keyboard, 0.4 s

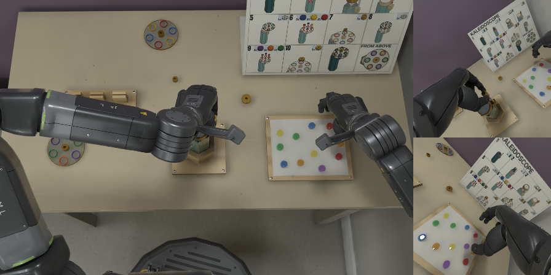R 304 974 350, 1 100 0, -19 0 98, 62, tips 15 8 124, 24 85 125, 6 85 125, -10 40 66, -21 39 60. L 17 857 320, 20 98 0, -15 3 -99, 2, tips 17 -34 124, 16 -57 126, 7 -45 62, -10 -43 56, -22 -42 51. Base. Camera 1091, 1 95 31, 100 -1 0

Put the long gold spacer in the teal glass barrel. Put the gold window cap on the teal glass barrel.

L> f3 x2
